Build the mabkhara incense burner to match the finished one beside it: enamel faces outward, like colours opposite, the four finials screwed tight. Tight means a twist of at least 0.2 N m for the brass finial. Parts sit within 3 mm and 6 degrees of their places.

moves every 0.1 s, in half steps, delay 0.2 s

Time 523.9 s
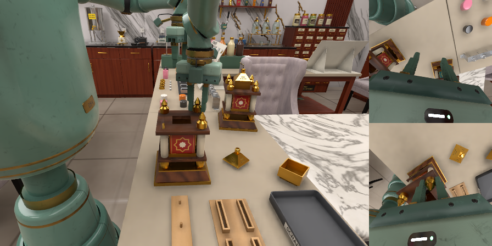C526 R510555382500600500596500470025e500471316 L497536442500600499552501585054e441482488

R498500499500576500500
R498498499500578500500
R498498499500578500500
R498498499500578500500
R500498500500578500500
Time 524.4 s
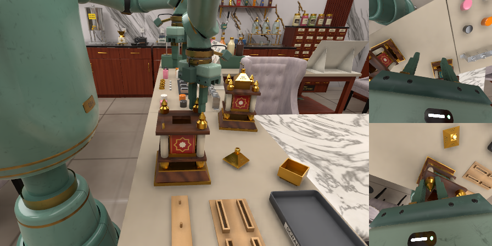C526 R510555382500600500556500417025e500473315 L497536442500600499552501585054e441482488

R500498500500578500500
R500498500500576500500
R500498500500578500500
R500498500500578500500
R500498500500576500500
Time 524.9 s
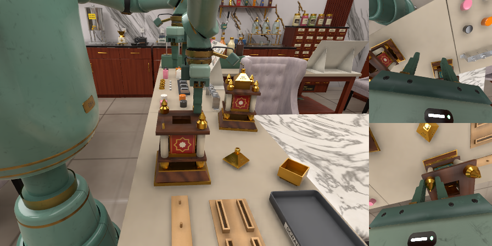C526 R510555382500600500484500401025e500475315 L497536442500600499552501585054e441482488

R500498500500578500500
R500498500500576500497
R500498500500576500500
R498498499500578500500
R498498499500576500500
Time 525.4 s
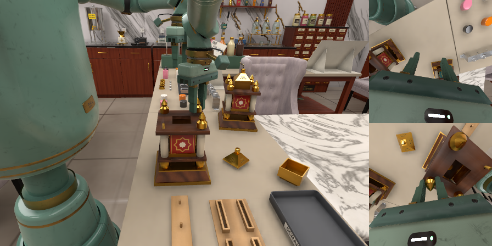C526 R510555382500600500421500438025e500478314 L497536442500600499552501585054e441482488

R500498500500578500500
R500498500501578498500
R500498500501576498500
R498498499502560501500
R498498499502528501500
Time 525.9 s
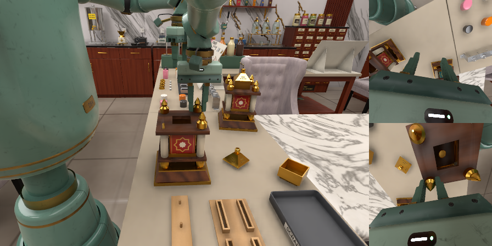C526 R510555382501600500400501508025e500481313 L497536442500600499552501585054e441482488

hold
R498498499500500500500
hold
hold
R498500499500500500514
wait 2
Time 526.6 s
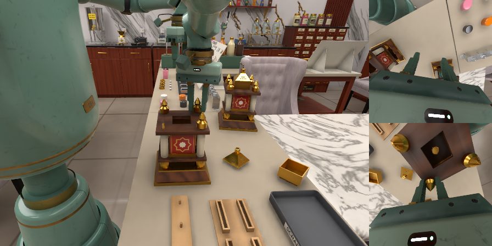C526 R510555382500600500404500528025e500482313 L497536442500600499552501585054e441482488

R500498500
hold
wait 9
R498500499500486500500
R498500499500462500500
R498498499500446500500
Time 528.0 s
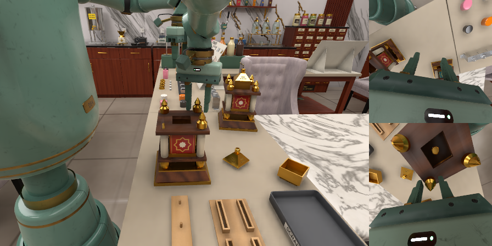C526 R510555382500600500404500526039e500482313 L497536442500600499552501585054e441482488

R500498500500440500500
R500500500500438500500
R500500500500440500500
R500498500500440500500
R501498498500440500500
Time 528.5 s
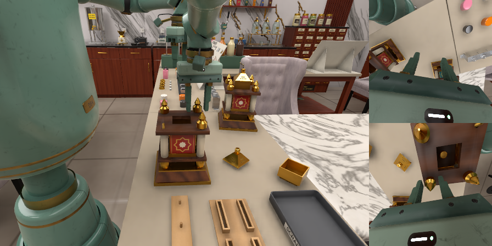C526 R510555382500600500404500474039e500479313 L497536442500600499552501585054e441482488

R499500497500442500500
R498500499501442498500
R500498500501440498500
R500498500500440500500
R500500500500440500500
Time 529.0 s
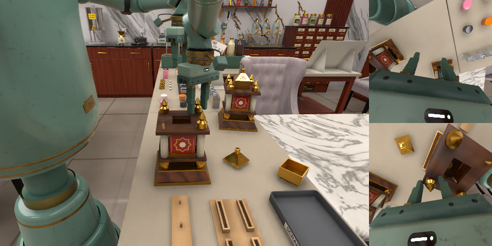C526 R510555382500600500434501425039e500477314 L497536442500600499552501585054e441482488

R498500499500440500500
R498498499500440500500
R500498500500440500500
R499498502500442500500
R497500501500442500500
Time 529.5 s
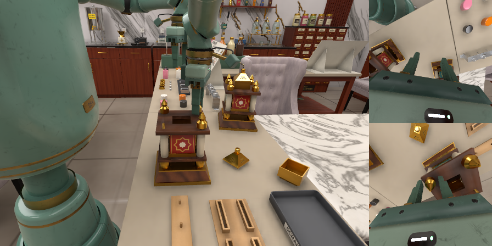C526 R510555382500600500486500401039e500475315 L497536442500600499552501585054e441482488

R498500499500440500500
R498498499500440500500
R500498500500442500500
R500500500500440500500
R499500497500440500500
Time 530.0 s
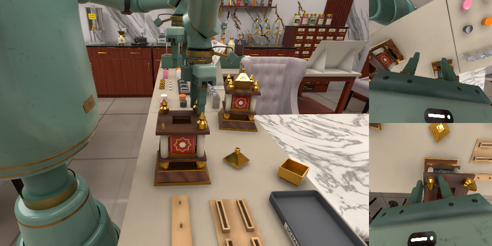C526 R510555382500600500543500410039e500473316 L497536442500600499552501585054e441482488

R499498497501442498500
R500498500501442498500
R500500500500440500500
R500500500500440500500
R500500500500454500500
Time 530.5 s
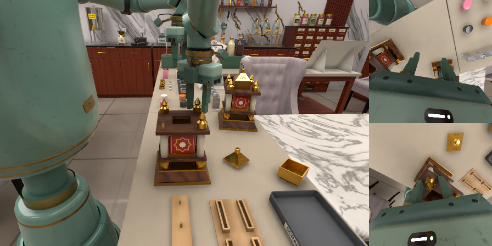C526 R510555382500600501585500448039e500472316 L497536442500600499552501585054e441482488

R498498499500478500500
hold
hold
R500500500
hold
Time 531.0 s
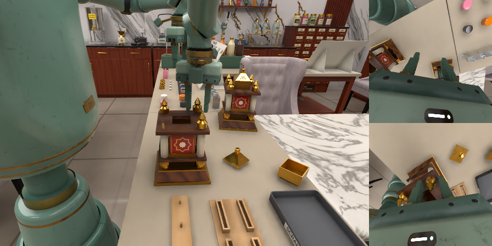C526 R510555382500600500596500473039e499471316 L497536442500600499552501585054e441482488

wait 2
R499498502500500500497
R499498502500500500497
R498500499500500500497
hold
R498500499500500500497
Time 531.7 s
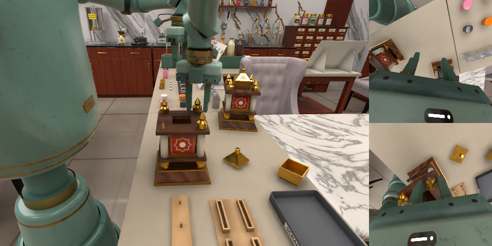C526 R510555382500600500596500473033e499471316 L497536442500600499552501585054e441482488

R500498500
R500498500500500500497
hold
R498500499500500500497
hold
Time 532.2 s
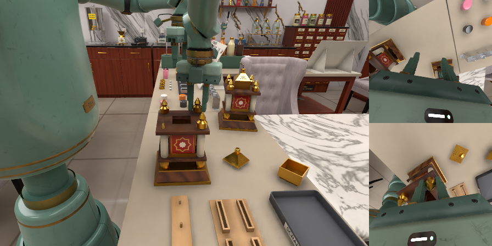C526 R510555382500600500596500472027e499471316 L497536442500600499552501585054e441482488

R498500499500500500497
hold
R498500499500500500497
R498500499500500500497
R500500500500500500497
R500500500500500500497
R500500500500500500497
R500500500500500500497
R500500500500500500497
R498500499500500500497
R498500499500500500497
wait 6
R500498500
hold
hold
R500498500500518500500
R500498500500550500500
R500498500500570500497
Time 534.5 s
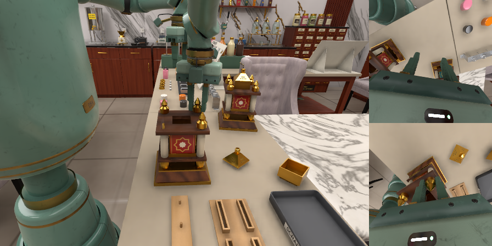C526 R510555382500600500594500467025e499471316 L497536442500600499552501585054e441482488

R500498500500578500497
R500500500500578500497
R500500500500578500500
R498498499500578500500
R498498499500576500500
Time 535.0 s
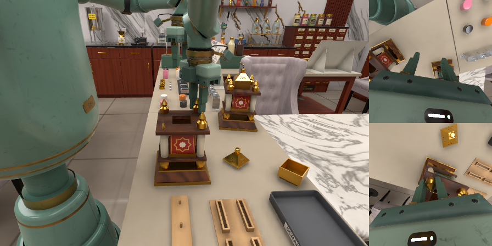C526 R510555382500600500549500413025e500473316 L497536442500600499552501585054e441482488

R498498499500578500500
R498498499500578500500
R498498499500578500500
R498498499500578500500
R498498499502578501500
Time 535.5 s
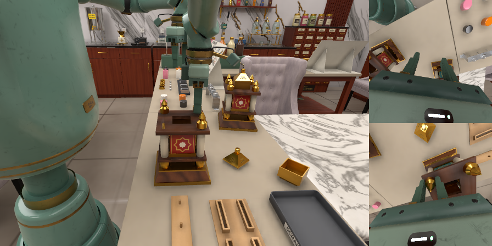C526 R510555382500600500477500403025e500475315 L497536442500600499552501585054e441482488

R498498499502576501497
R498498499500578500500
R498498499500578500500
R498498499500576500500
R498498499500576500500
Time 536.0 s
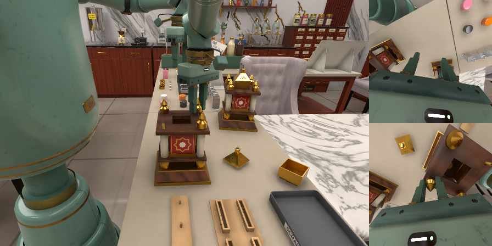C526 R510555382500600500417500445025e500478314 L497536442500600499552501585054e441482488

R498500499500578500500
R500500500500578500500
R500498500502578501500
R500498500502560501500
R500498500500528500500
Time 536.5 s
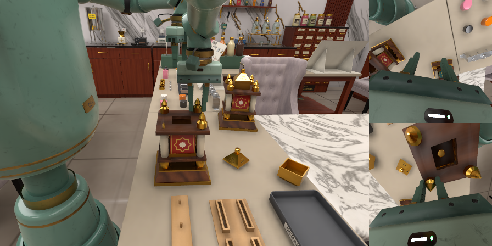C526 R510555382500600500401500516025e500481313 L497536442500600499552501585054e441482488

hold
hold
R500500500500500500514
hold
hold
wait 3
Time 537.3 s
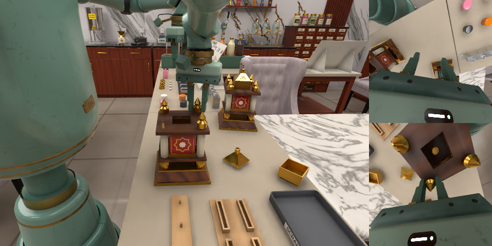C526 R510555382500600500404500528025e500481313 L497536442500600499552501585054e441482488

hold
hold
hold
R498498499
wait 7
R498500499500486500500
R498500499500462500500
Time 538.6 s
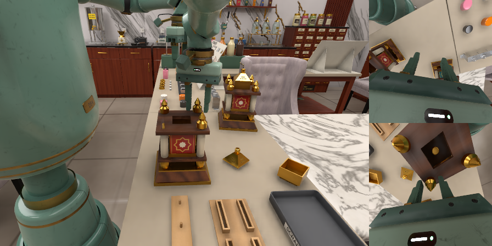C526 R510555382500600500404500528039e500481313 L497536442500600499552501585054e441482488

R499498502500446500500
R499498502500440500500
R500500500500440500500
R498500499500440500500
R498498499500440500500
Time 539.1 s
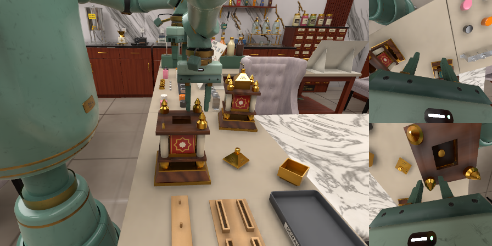C526 R510555382500600500401500485039e500479313 L497536442500600499552501585054e441482488

R500498500500440500500
R500500500500440500500
R501500498500440500500
R500498500500440500500
R500498500501440498500
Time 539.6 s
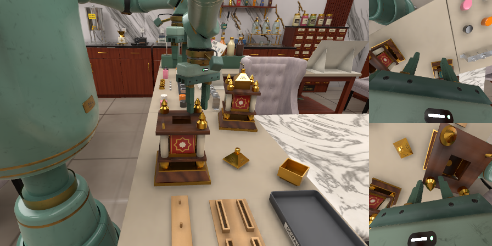C526 R510555382500600500425500433039e500477314 L497536442500600499552501585054e441482488

R498500499500442500500
R498500499500440500500
R500498500500440500500
R498498499500440500500
R498498499500440500500
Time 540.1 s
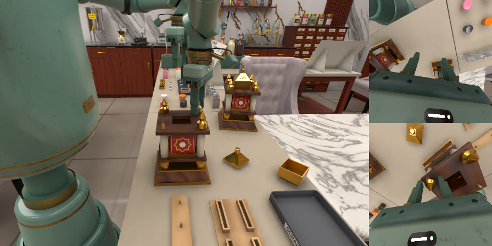C526 R510555382500600500474500403039e500475315 L497536442500600499552501585054e441482488

R498500499500440500500
R499500502500442500500
R499498502500442500500
R500498500501440498500
R499500497500440500500
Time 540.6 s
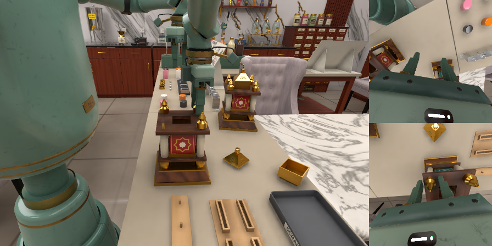C526 R510555382500600500531500405039e500473316 L497536442500600499552501585054e441482488

R499500497500440500500
R500498500500440500500
R500498500500440500500
R500500500500440500500
R498500499500440500500
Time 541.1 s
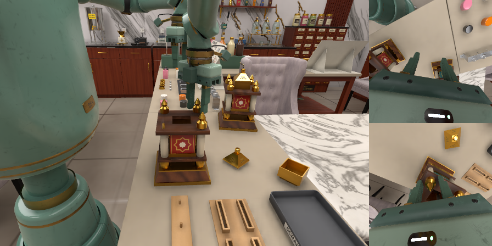C526 R510555382500600500579500438039e500472316 L497536442500600499552501585054e441482488

R500498500500454500500
R500498500500478500500
hold
hold
hold
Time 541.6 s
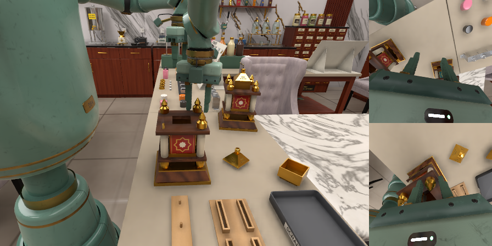C526 R510555382500600500596500473039e499471317 L497536442500600499552501585054e441482488

hold
R497500501
hold
hold
hold
R500498500500500500497
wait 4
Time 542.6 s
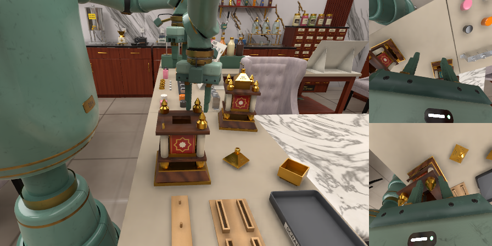C526 R510555382500600500596500472039e499471317 L497536442500600499552501585054e441482488

R498500499500500500497
hold
R500500500500500500497
hold
R498498499500500500497
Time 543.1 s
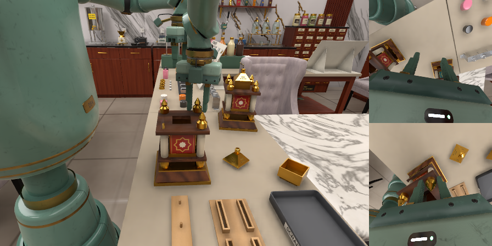C526 R510555382500600500596500472030e499471317 L497536442500600499552501585054e441482488

hold
R500500500501500498497
R500500500
R498500499500500500497
hold
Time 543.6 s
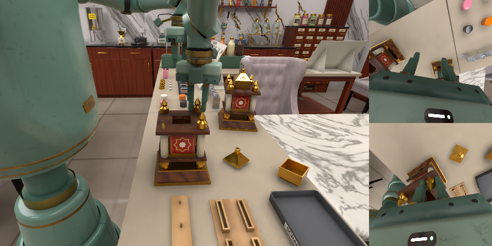C526 R510555382500600500596500472025e499471317 L497536442500600499552501585054e441482488

R498500499500500500497
R498500499500500500497
R500500500500500500497
R500500500500500500497
R500500500500500500497
R500500500500500500497
R498500499500500500497
R498500499500500500497
R498500499500500500497
R500500500500500500497
R500500500500500500497
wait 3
R498500499500500500497
R498500499500500500497
hold
hold
R500500500500518500497
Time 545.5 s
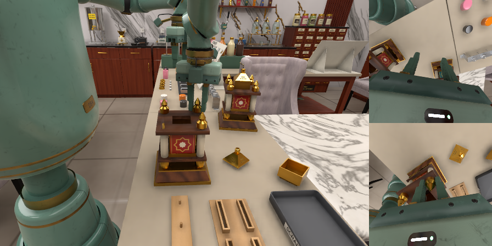C526 R510555382500600500596500472025e499471317 L497536442500600499552501585054e441482488

R500500500500550500497
R500500500500572500500
R500498500500576500500
R500498500500576500500
R500498500500578500500
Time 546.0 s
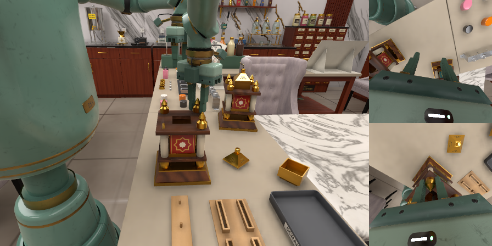C526 R510555382500600500573500431025e499472316 L497536442500600499552501585054e441482488

R500498500500578500500
R500498500502578501500
R500498500502576501500
R500498500500576500500
R500500500500578500500
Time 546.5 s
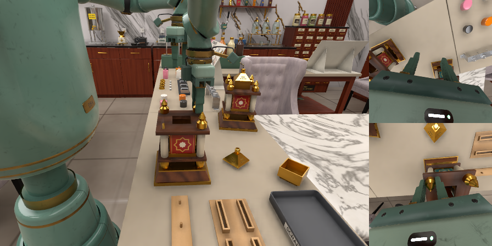C526 R510555382500600500507500400025e500474315 L497536442500600499552501585054e441482488

R500500500500578500500
R498500499500576500500
R498500499500576500500
R498500499500576500500
R498500499500578500500
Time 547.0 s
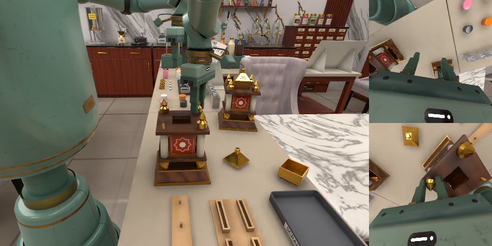C526 R510555382500600500437500422025e500476314 L497536442500600499552501585054e441482488

R500500500500578500500
R500500500500578500500
R500498500500578500500
R498498499500578500500
R498498499500578500500
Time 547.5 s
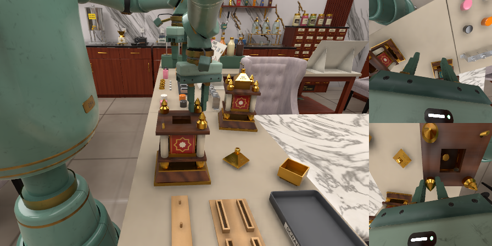C526 R510555382500600500401500486025e500479314 L497536442500600499552501585054e441482488

R500498500500560500500
R500498500500526500500
hold
hold
R500500500500500500515
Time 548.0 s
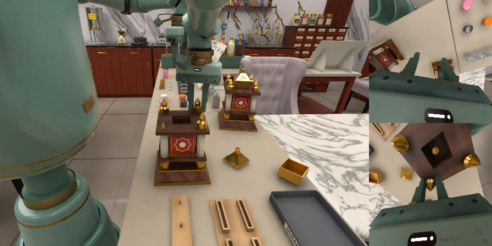C526 R510555382500600500404500528025e500481313 L497536442500600499552501585054e441482488

R500500500500500500514
hold
hold
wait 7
R498498499500486500500
R498498499500462500500
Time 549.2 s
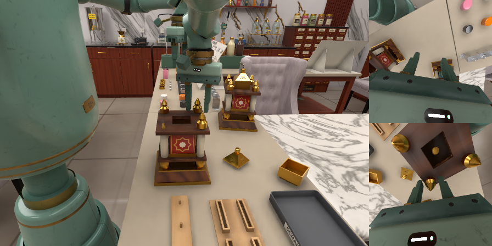C526 R510555382500600499404500528039e500481313 L497536442500600499552501585054e441482488

R498500499500446500500
R498500499500440500500
R500498500500440500500
R500498500500440500500
R500500500500440500500
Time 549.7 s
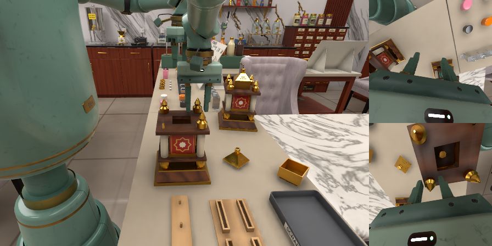C526 R510555382500600500402500480039e500479314 L497536442500600499552501585054e441482488

R500500500500440500500
R500498500500440500500
R498498499500440500500
R498500499501440498500
R500500500501440498500
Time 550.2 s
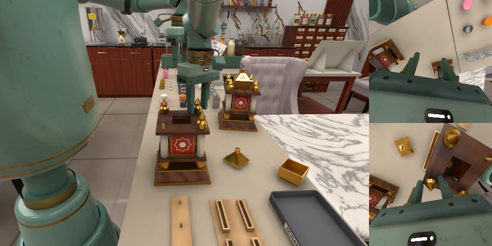C526 R510555382500600500429500429039e500476315 L497536442500600499552501585054e441482488

R500498500500440500500
R500498500500440500500
R498500499500440500500
R498500499500442500500
R500498500500440500500
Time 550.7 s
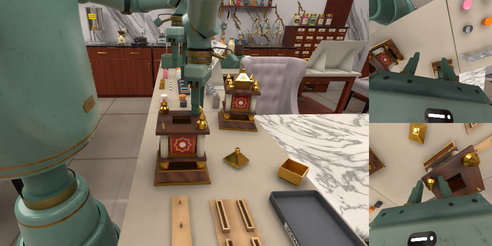C526 R510555382501600500480500402039e500475315 L497536442500600499552501585054e441482488

R500498500500440500500
R500500500500440500500
R498500499500440500500
R498498499500442500500
R500498500501440498500
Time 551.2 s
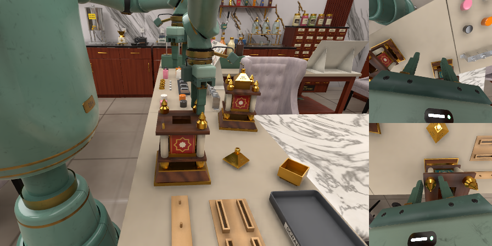C526 R510556382500600500537500407039e500473316 L497536442500600499552501585054e441482488

R500498500501440498500
R498500499500440500500
R498500499500442500500
R500500500500442500500
R500498500500440500500
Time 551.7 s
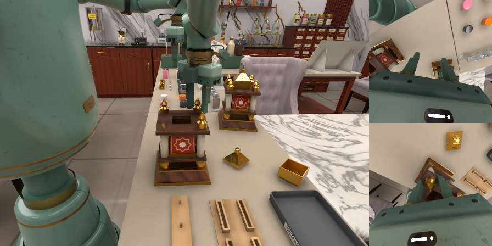C526 R510555382500600501582500443039e500471316 L497536442500600499552501585054e441482488

R500498500500454500500
R498498499500478500500
hold
hold
R500500500
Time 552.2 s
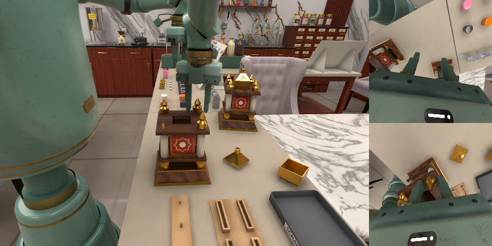C526 R510555382500600501596500472039e499471316 L497536442500600499552501585054e441482488

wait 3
R498498499500500500497
R498498499500500500497
R500500500
R500500500500500500497
hold
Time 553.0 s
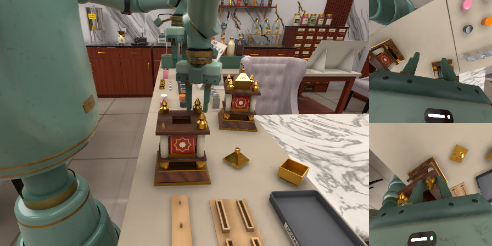C526 R510555382500600501596500472036e499471316 L497536442500600499552501585054e441482488

R498498499500500500497
hold
R500500500500500500497
R500500500
R498500499500500500497
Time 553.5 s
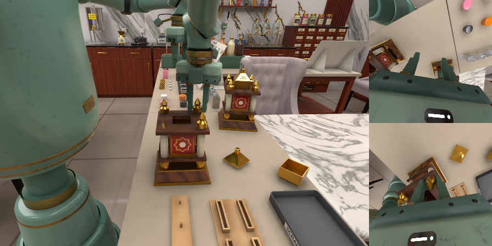C526 R510555382500600501596500472027e499471316 L497536442500600499552501585054e441482488

hold
R500498500500500500497
hold
R500498500500500500497
R500498500500500500497
R500498500500500500497
R500498500500500500497
R500498500500500500497
R500498500500500500497
R500498500500500500497
R500498500500500500497
R498498499500500500497
R498498499500500500497
hold
hold
R500498500500500500497
R500498500500500500497
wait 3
